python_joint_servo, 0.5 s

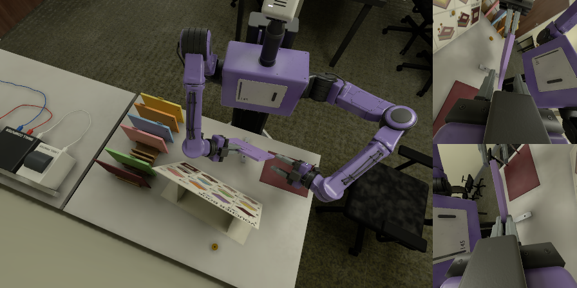R joints 156 -1 6 117 78 -89 -63, 368 -57 188, -38 73 -57, 74 -12 -66, 9. L joints 119 56 48 106 22 -85 -34, 394 112 186, -46 -83 -32, -71 13 69, 42. Torso joints 630. Base. Camera 775 -68 1048, -43 -8 -90, -19 98 1
right.servo_j([2.721, -0.024, 0.097, 2.042, 1.356, -1.561, -1.100])
right.gripper.move(0.009)
left.servo_j([2.078, 0.978, 0.840, 1.854, 0.382, -1.486, -0.601])
left.gripper.move(0.042)
torso.move(0.630)
base.move(0.000, 0.000, 0.000)

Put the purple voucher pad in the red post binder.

right.servo_j([2.698, -0.026, 0.128, 2.048, 1.380, -1.542, -1.080])
right.gripper.move(0.000)
left.servo_j([2.077, 0.978, 0.840, 1.854, 0.382, -1.485, -0.602])
